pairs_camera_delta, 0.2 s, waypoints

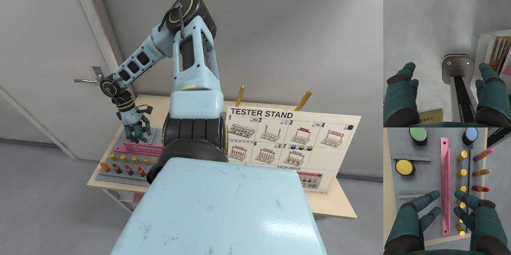R -199 36 621, 23 80 56, -13 59 -80, 26, tips 18 -21 131, 19 21 131, -19 21 131, -19 -21 131. L -346 499 277, 0 67 75, 12 -74 66, 112, tips 19 66 131, 19 -66 131, -19 -66 131, -19 66 131. Base. Head -83 48. Camera 601, 0 -66 -75

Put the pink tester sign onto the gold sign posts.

R: position x=-4 y=+1 z=+1 rotation rx=-0.1 ry=-0.4 rz=+0.9 thumb thumb_x=+0 thumb_y=-1 thumb_z=+0 index index_x=+0 index_y=+0 index_z=+0 middle middle_x=+0 middle_y=+0 middle_z=+0 ring ring_x=+0 ring_y=+0 ring_z=+0 | L: position x=+0 y=+0 z=+0 | base forward=+0 left=+0 turn_left=+0.0 | head pan=+0.1 tilt=+0.0
